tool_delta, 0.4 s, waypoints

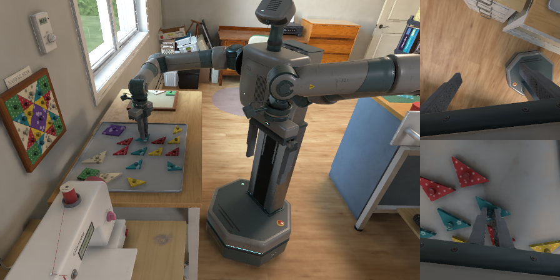R -299 714 1074, 1 100 0, 44 0 90, 14. L 185 477 582, 0 100 0, -51 0 86, 128. Base. Camera 1594, 3 56 83, 100 -5 0

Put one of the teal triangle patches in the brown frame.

R524529463500500486493 L500500500500500500500 B500500500
